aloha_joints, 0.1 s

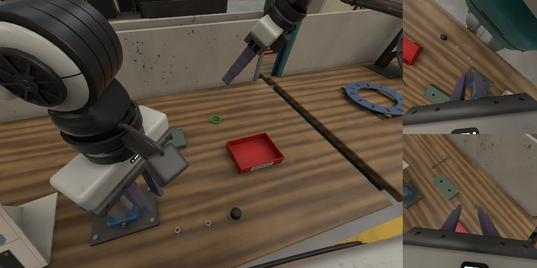R joints 114 51 -99 94 -73 68 -3, 565 -194 260, 35 35 -87, 71 -70 0, 50. L joints 103 24 -81 126 107 -94 -26, 282 51 191, 0 -1 -100, -77 63 -1, 22. Torso joints 371. Base. Camera 147 -16 498, 66 -14 -74, -20 -98 0
[1.795, 0.415, -1.421, 2.198, 1.874, -1.634, -0.447, 0.17, 1.983, 0.894, -1.733, 1.635, -1.276, 1.194, -0.052, 0.39, 0.371, 0.000, 0.000, 0.000]

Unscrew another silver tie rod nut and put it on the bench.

[1.782, 0.536, -1.291, 2.206, 1.952, -1.766, -0.994, 0.17, 1.984, 0.893, -1.733, 1.635, -1.277, 1.194, -0.051, 0.39, 0.371, 0.000, 0.000, 0.000]
